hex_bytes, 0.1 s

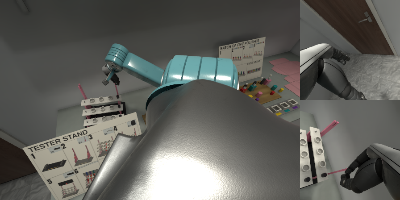R -170 466 516, 15 98 16, -74 1 67, 3, tips 15 33 124, 16 58 125, 7 45 63. L -475 198 -163, 0 100 0, 95 0 -32, 96, tips 15 12 123, 21 -106 124, 4 -106 125. Base. Head -71 50. Camera 749, 0 76 65, 100 0 0

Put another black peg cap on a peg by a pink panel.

90689F7F57E97F5768FFF800800800800800800800800800800800800800800800000800800800800800800800800800800800800800800
